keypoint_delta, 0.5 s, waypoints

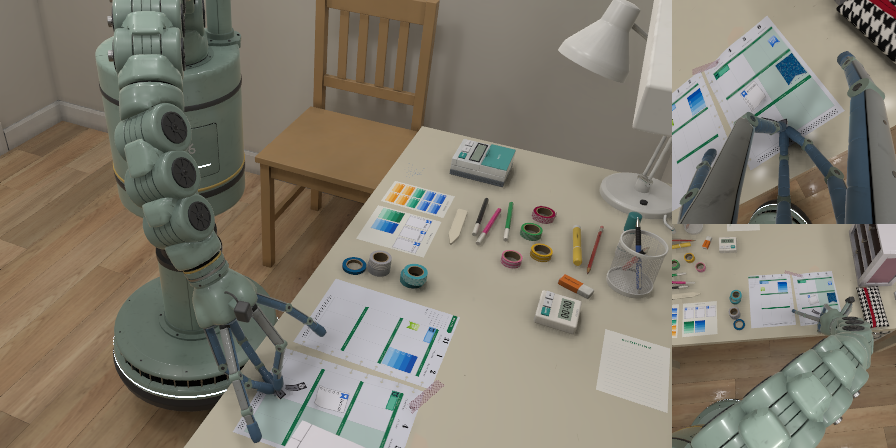R -59 790 686, 45 86 -22, -81 50 30, 0, tips 0 -5 192, 113 -37 184, 4 5 192, -4 6 193, -112 -36 185. Camera 807, 3 58 81, 100 -4 0

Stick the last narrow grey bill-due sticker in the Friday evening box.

R504498501500501497487508502t500494499i526491481m502503499r498502498l478493485
